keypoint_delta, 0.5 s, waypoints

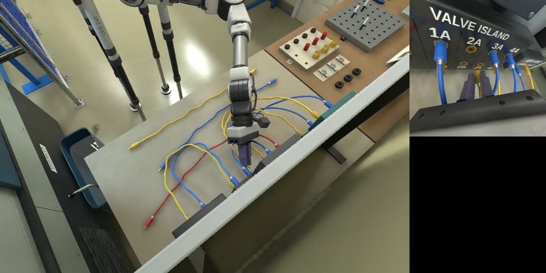R 127 666 224, 11 59 -80, -66 -56 -50, 14. Base. Camera 769, -1 90 43, 100 1 0

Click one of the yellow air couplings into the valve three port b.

R484512487491492493509507507 B500500500
